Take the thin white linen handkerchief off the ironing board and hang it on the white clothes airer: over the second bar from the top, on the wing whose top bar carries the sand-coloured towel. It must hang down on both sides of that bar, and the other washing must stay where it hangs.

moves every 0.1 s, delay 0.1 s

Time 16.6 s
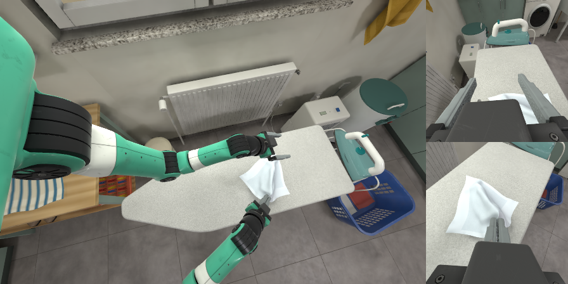C569 R558674256557568546563499422002e476628189 L573652305582554519522500402080e463626280 E576569

R492448458509509484500
R490448457509509483500
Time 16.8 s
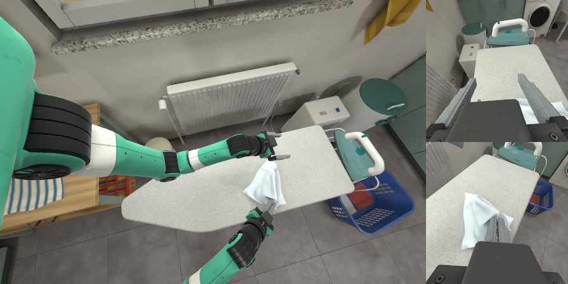C569 R558665250564561546559499420002e470629184 L573652305582554519522500402080e463626280 E576569

R489448456509509483500
R489448456509509483500
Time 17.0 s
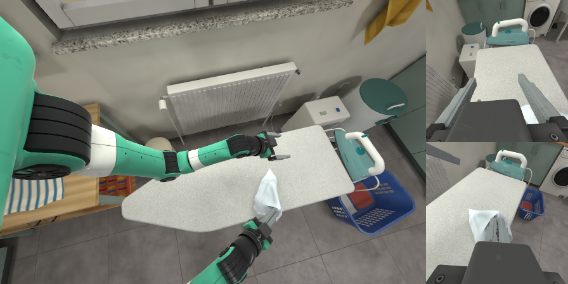C569 R556656242572552546555497416002e463630178 L573652305582554519522500402080e463626280 E576569

R488447456509509483500
R488447456510509483500
